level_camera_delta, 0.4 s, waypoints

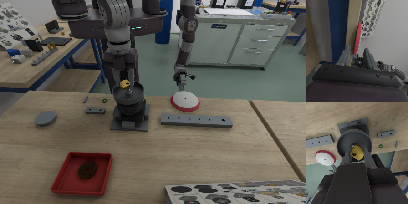R -98 307 434, 0 100 0, -100 0 5, 40. L 182 490 660, -5 0 -100, 0 -100 0, 40. Base. Camera 499, 1 68 73, 100 -2 0

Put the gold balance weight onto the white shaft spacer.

R500503500500500500490 L500500500 B500500500
